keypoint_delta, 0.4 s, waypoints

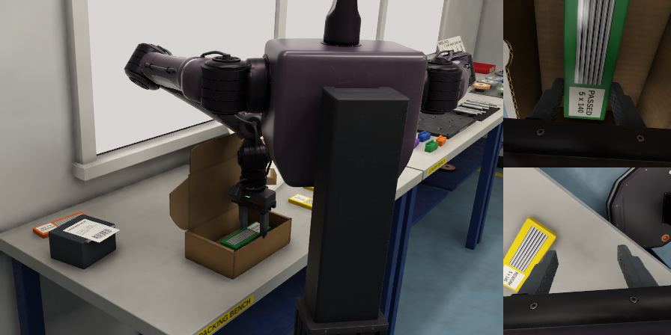R 267 643 1487, 0 100 0, 8 0 -100, 70. L 35 688 1345, 5 100 7, -80 0 60, 53. Base. Camera 737, 2 36 93, 100 -4 0

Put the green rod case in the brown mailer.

R500499500 L500517500487501510514500489
